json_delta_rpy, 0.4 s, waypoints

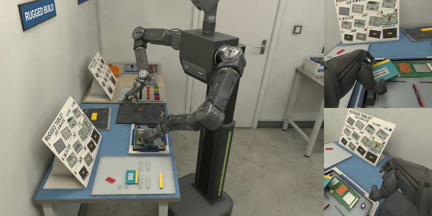R 372 -249 162, 15 43 -89, 95 -30 1, 26, tips 14 13 91, 13 66 92, 6 37 63, -8 34 55, -18 33 50. L 392 -35 56, -5 -53 -85, -99 11 0, 32, tips 13 -9 93, 13 -70 92, 6 -38 52, -8 -36 47, -18 -35 43. Base. Camera 993 1017 875, -49 -74 -46, -84 54 3

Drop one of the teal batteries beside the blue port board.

{"right": {"position": {"x": 0.0, "y": -0.2, "z": -0.1}, "thumb": {"thumb_x": -0.1, "thumb_y": -0.1, "thumb_z": 0.1}, "index": {"index_x": -0.2, "index_y": -0.1, "index_z": 0.0}, "middle": {"middle_x": 0.0, "middle_y": 0.0, "middle_z": 0.1}, "ring": {"ring_x": 0.0, "ring_y": 0.0, "ring_z": -0.2}, "little": {"little_x": 0.2, "little_y": -0.2, "little_z": -0.6}}, "left": {"position": {"x": -49.8, "y": -17.1, "z": -10.0}, "rotation": {"roll": 0.2, "pitch": 0.2, "yaw": -21.5}, "grip": 0.21, "thumb": {"thumb_x": 0.4, "thumb_y": -17.4, "thumb_z": -4.4}, "index": {"index_x": 2.3, "index_y": 17.8, "index_z": -5.2}, "middle": {"middle_x": 0.0, "middle_y": 0.0, "middle_z": -0.1}, "ring": {"ring_x": -0.1, "ring_y": 0.7, "ring_z": 0.8}, "little": {"little_x": 0.3, "little_y": 0.0, "little_z": -0.1}}}
